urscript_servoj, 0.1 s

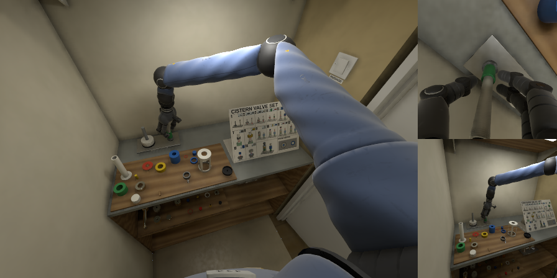R joints 97 14 -108 85 -64 -3 26, 887 78 915, 23 11 -97, -71 70 -9, 37, tips 0 -30 176, 15 29 178, -15 29 178. Torso joints 722. Camera 140 -19 1540, 70 -14 -70, -19 -98 0
servoj([1.6846, 0.2375, -1.8892, 1.4813, -1.1084, -0.0545, 0.4497])
rq_move(193)
set_thumb([0.000, -0.030, 0.176])
set_index([0.015, 0.029, 0.178])
set_middle([-0.015, 0.029, 0.178])
set_torso([0.722])

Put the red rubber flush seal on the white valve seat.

servoj([1.7344, 0.2326, -1.8786, 1.4825, -1.1474, -0.0035, 0.4780])
set_thumb([0.000, -0.031, 0.176])
set_middle([-0.015, 0.030, 0.178])
set_torso([0.723])
